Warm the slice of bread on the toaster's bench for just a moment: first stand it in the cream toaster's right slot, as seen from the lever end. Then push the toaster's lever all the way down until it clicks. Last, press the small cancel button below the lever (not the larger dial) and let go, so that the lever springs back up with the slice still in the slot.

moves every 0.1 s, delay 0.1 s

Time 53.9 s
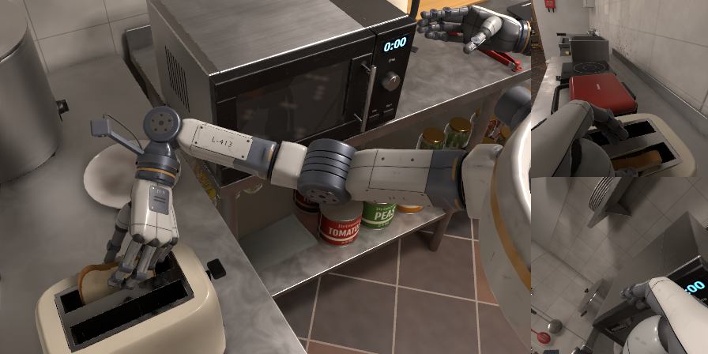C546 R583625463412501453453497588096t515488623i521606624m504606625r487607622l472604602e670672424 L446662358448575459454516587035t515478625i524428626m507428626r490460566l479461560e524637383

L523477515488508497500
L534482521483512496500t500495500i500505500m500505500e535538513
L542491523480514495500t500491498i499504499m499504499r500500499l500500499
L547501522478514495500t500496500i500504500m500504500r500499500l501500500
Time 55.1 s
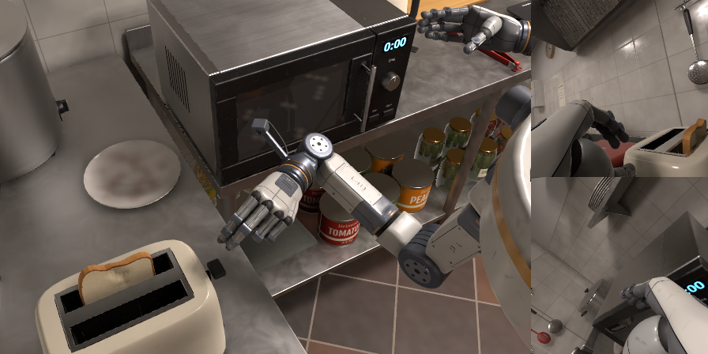C546 R584625463412501453453497588096t515488623i521606624m504606625r487607622l472604602e670672424 L488664372435552444501574567026t515474624i524433625m506433625r490460566l479461560e568674372

hold
L500500500i500499500
Lt515495500i501489501m500495502r501500501
Lt539476492i503465498m500478505r500500517l500500505
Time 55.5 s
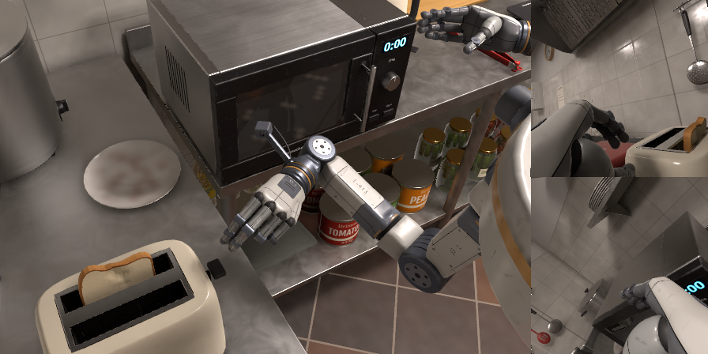C546 R583625463412501453453497588096t515488623i521606624m504606625r487607622l472604602e670672424 L489665372435551444501575567027t519473624i524430626m506432626r490460566l479461560e568675371

Lt548457477i503442486m499447499r497473548l496492529
Lt534444462i501444476m498433484r493421545l486459543
Lt501443456i500463477m498443474r493403513l480423521
Lt489464471i500482484r496427483l484431498
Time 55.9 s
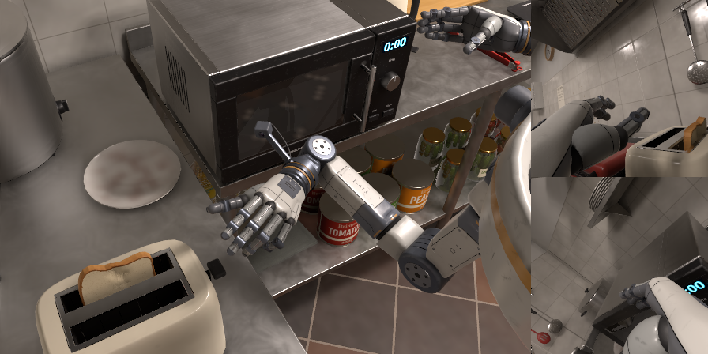C546 R583625463412501453453497588096t515488623i521606624m504606625r487607622l472604602e670672424 L489665372435551444501575567039t571423595i526369609m505369620r485407621l468438602e568675371

Lt489486490i500495496m499490491r500477488l494467489
Lt498502503i496510510m499504503r500497498l498492493
Lt497514510i491540526m499539520r501525514l500505503
Lt489527513i492571526m500586506r504568510l507538511
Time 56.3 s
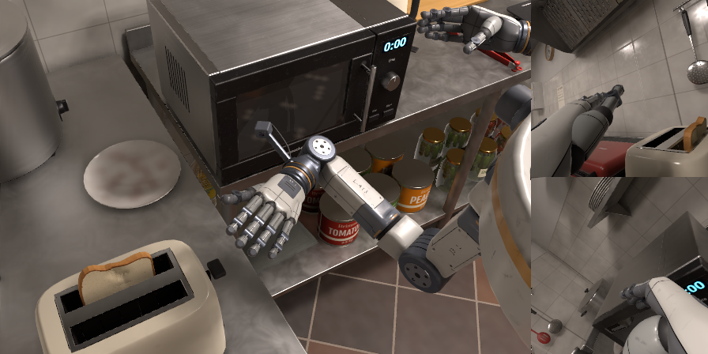C546 R583625463412501453453497588096t515488623i521606624m504606625r487607622l472604602e670672424 L489665372435551444501575567025t559400578i524366607m504355609r483364606l458385592e568675371

Lt478538507i495571513m502592469r507590475l517571492
Lt469541496i499551500m503559453r505565450l517564466
Lt477529492i500524496r503526458l519529458
Lr501504483l506505478
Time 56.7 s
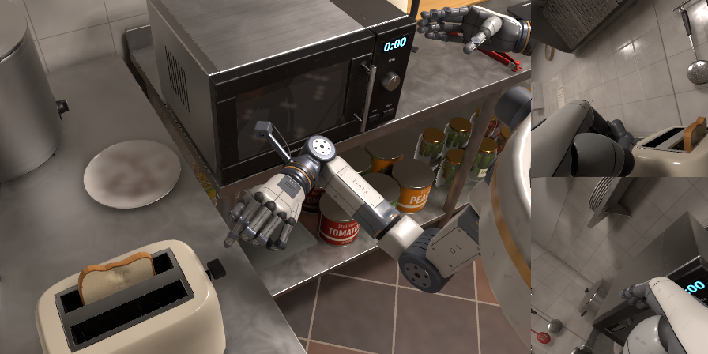C546 R583625463412501453453497588096t515488623i521606624m504606625r487607622l472604602e670672424 L489665372435551444501575567000t528449583i516447626m506456580r490459573l478461568e568675371

Lt493507499i501505499m500501494r500501493l501501493
L500501500t497503499i501504499l500500497
L497506498
L494513496t499501499
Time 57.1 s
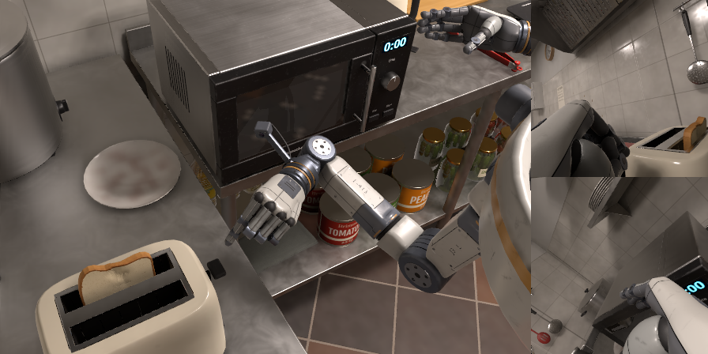C546 R583625463412501453453497588096t515488623i521606624m504606625r487607622l472604602e670672424 L488665372435551444501574567000t522455581i517452625m506457575r490460567l478461561e568675371

L491518494
L490523494r500499500
L493524496
L497522498
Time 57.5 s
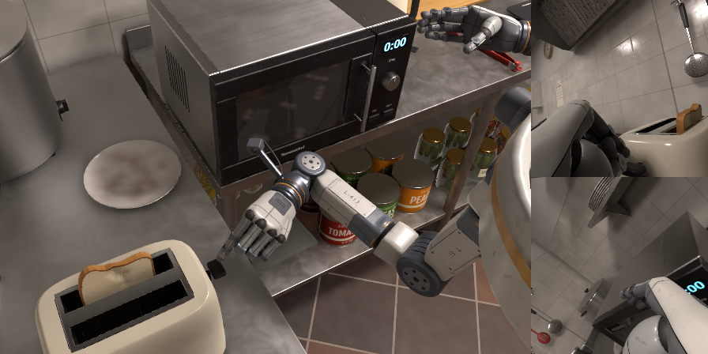C546 R583625463412501453453497588096t515488623i521606624m504606625r487607622l472604602e670672424 L485675370435551444501575566000t521456580i518452625m506457575r490460566l478461560e567675369

L499522500
L500522500
L500522500
L500523500
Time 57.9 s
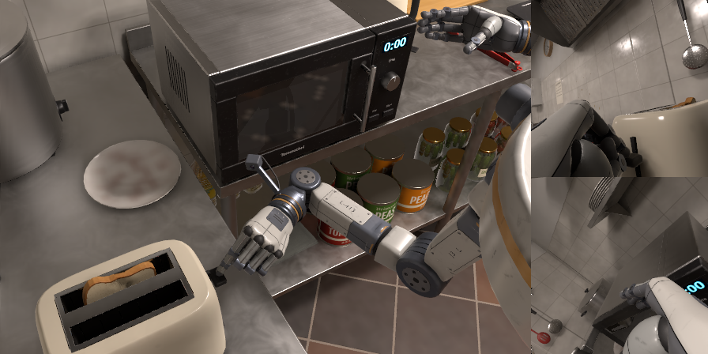C546 R583625463412501453453497588096t515488623i521606624m504606625r487607622l472604602e670672424 L484683370435551444501575566000t521456580i518452625m506457575r490459566l478461560e567675369

L499523501i499500500
L499522500
L499519500
L499514500
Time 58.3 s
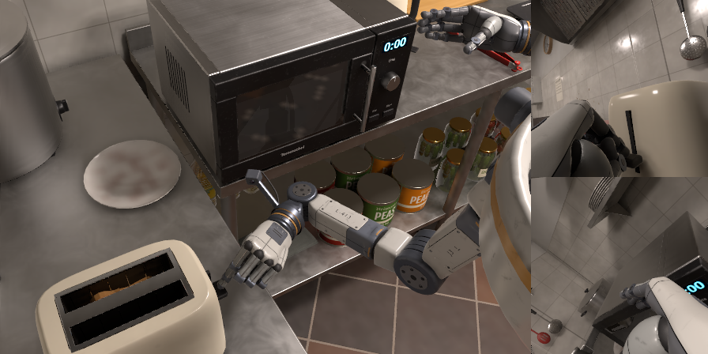C546 R583625463412501453453497588096t515488623i521606624m504606625r487607622l472604602e670672424 L484694370435551443501575566000t521456580i517452625m506457575r490459566l478461560e566674370

L500509501
L500506501i500501500
hold
L501503499
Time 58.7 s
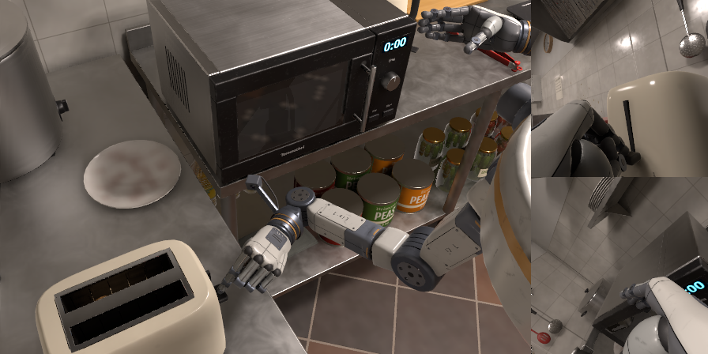C546 R584625463412500453453497588096t515488623i521606624m504606625r487607622l472604602e670672424 L484696370435551444501575566000t521456580i517449626m506457575r490459566l478461560e565674371

L505501500500501499500
L510499502500502499500
L515500501499504501500i501504499
L518502499498507503500i501505499
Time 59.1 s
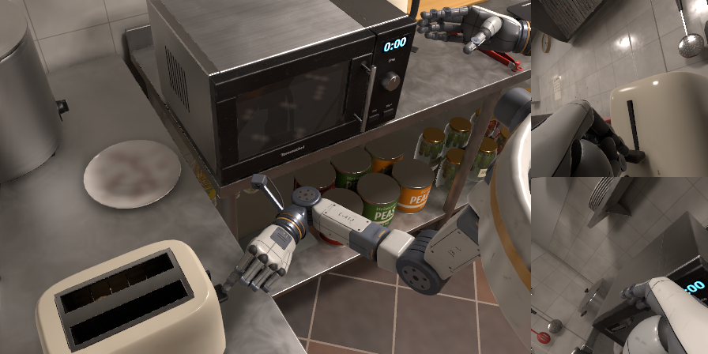C546 R583625463412501453453497588096t515488623i521606624m504606625r487607622l472604602e670672424 L488696370433550446503575566000t521456580i517452625m506457574r490459566l478461560e569675369

L516509493498511505500i500502499
L513517487497513505500i500499500
L505519486497512505500
L497516489498509504500i500501500
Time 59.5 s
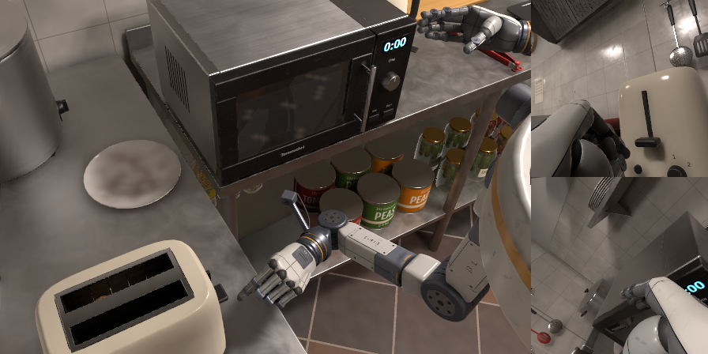C546 R583625463412501453453497588096t515488623i521606624m504606625r487607622l472604602e670672424 L493700367422544455508578563000t521456580i517453624m506457574r490459566l478461560e576677360

L494512492499506502500
L494508495500503501500i499500500
L496504498500501501500i500499500
hold
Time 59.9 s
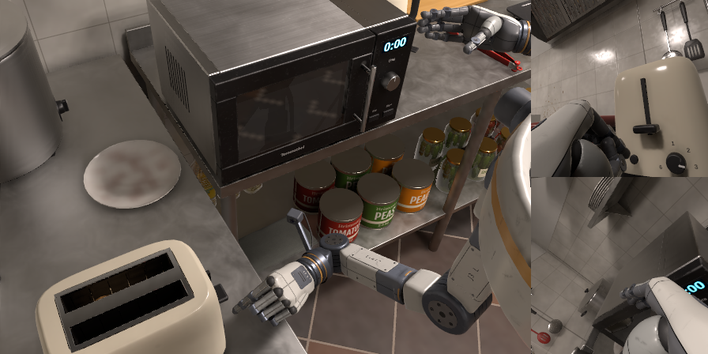C546 R583625463412501453453497588096t515488623i521606624m504606625r487607622l472604602e670672424 L490705364418541461510579561000t521456580i517454624m506457574r490459566l478461560e575678355

hold
hold
L500502499
L498504498
L497504498
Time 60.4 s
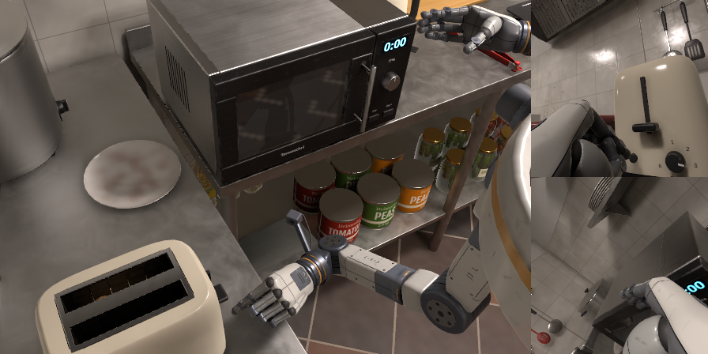C546 R583625463412501453453497588096t515488623i521606624m504606625r487607622l472604602e670672424 L490705364417541461510579561000t521456580i518455624m506457574r490459566l478461560e575678355

L497504498
L497505498
L497505498
L497504498i500498501
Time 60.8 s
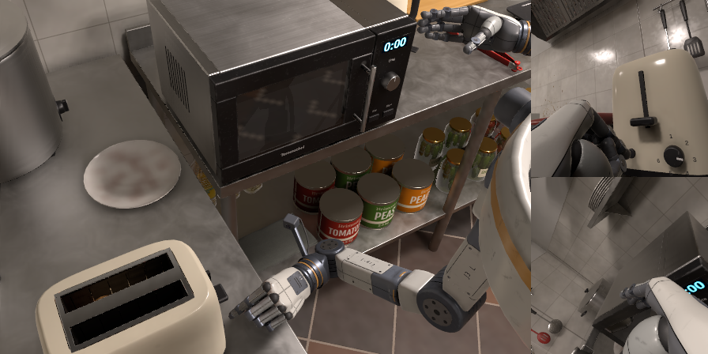C546 R583625463412501453453497588096t515488623i521606624m504606625r487607622l472604602e670672424 L489708363418541461510579561000t521456580i518455624m506457574r490459566l478461560e573677356

L497503498
L496501498
L496501497i499499500
L496501497
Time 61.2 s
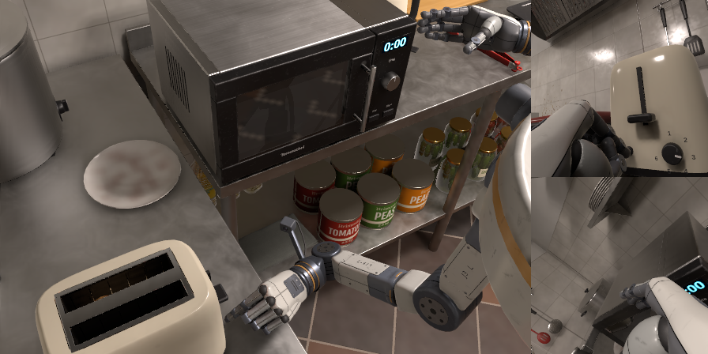C546 R583625463412501453453497588096t515488623i521606624m504606625r487607622l472604602e670672424 L487708362417541461510579561000t521456580i518453624m506457574r490459566l478461560e572677356

L496500498
L495500498
L495500497i500498501
L500500500
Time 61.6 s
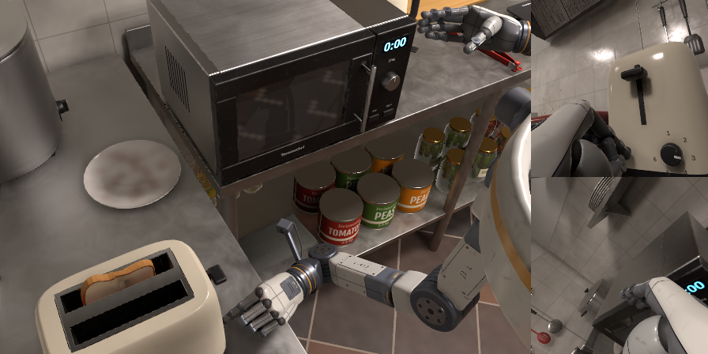C546 R584625463412500453453497588096t515488623i521606624m504606625r487607622l472604602e670672424 L486709361418541461510579561000t521456580i518456623m506457574r490459566l478461560e571677356

hold
Li499496501
Li499496501
hold
hold
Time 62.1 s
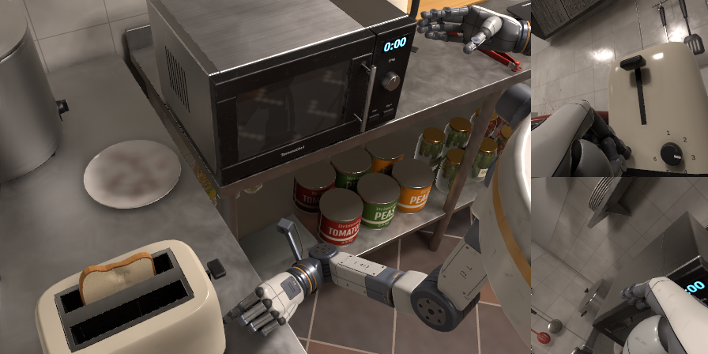C546 R584625463412501453453497588096t515488623i521606624m504606625r487607622l472604602e670672424 L486709361418541461510579561000t521456580i518455623m506457574r490459566l478461560e571677356

L506499503
L514497507i499495502
L523493512i499496501
L528486515i500498501
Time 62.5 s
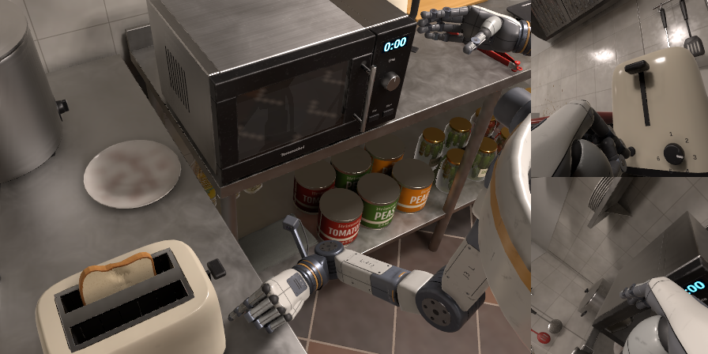C546 R583625463412501453453497588096t515488623i521606624m504606625r487607622l472604602e670672424 L490708363418541461510579561000t521456580i517453624m506457574r490459566l478461560e573677356

L529480516e518501493
L527476514i500499500e513500491
L520480510e506500491
L513487507e500500493
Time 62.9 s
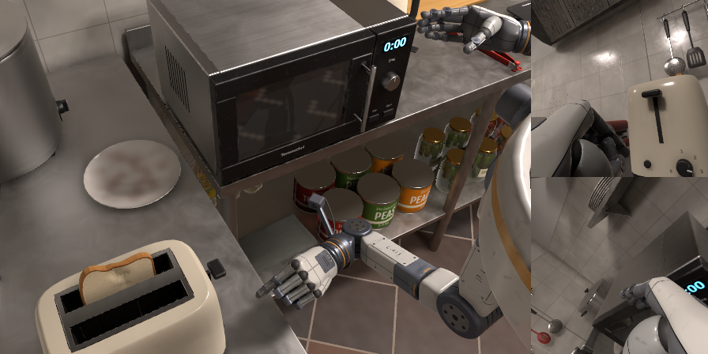C546 R583625463412501453453497588096t515488623i521606624m504606625r487607622l472604602e670672424 L502699370418541461510578561000t521456580i517452624m506457574r490459566l478461560e581678353

L506493504i500501500e498500496
Li500502500
L500500500i500501500
Li500499500
hold
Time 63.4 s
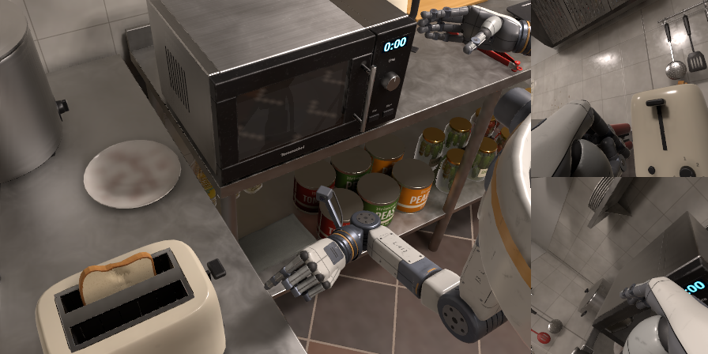C546 R583625463412501453453497588096t515488623i521606624m504606625r487607622l472604602e670672424 L504696371418541461510579561000t521456580i517453624m506457574r490459566l478461560e581678351

hold
Li500498501
Li500498501
hold
hold
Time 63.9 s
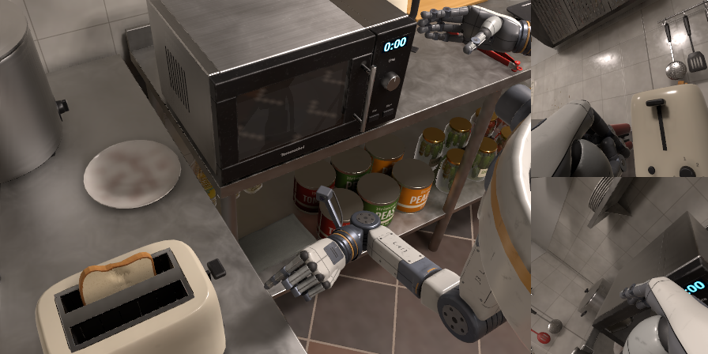C546 R583625463412501453453497588096t515488623i521606624m504606625r487607622l472604602e670672424 L504696371418541461510579561000t521456580i518453624m506457574r490459566l478461560e581678351

hold
hold
hold
hold
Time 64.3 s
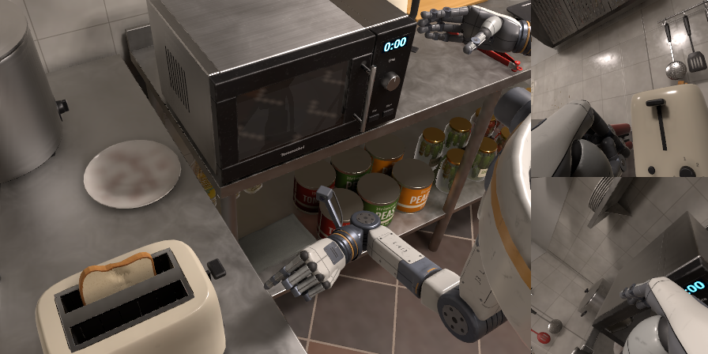C546 R583625463412501453453497588096t515488623i521606624m504606625r487607622l472604602e670672424 L504696371418541461510579561000t521456580i518452625m506457574r490459566l478461560e581678351

hold
hold
hold
hold
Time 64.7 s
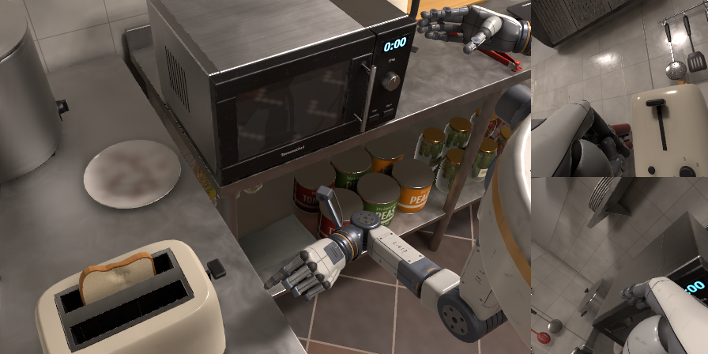C546 R583625463412501453453497588096t515488623i521606624m504606625r487607622l472604602e670672424 L504696371418541461510579561000t521456580i518452625m506457574r490459566l478461560e581678351

done
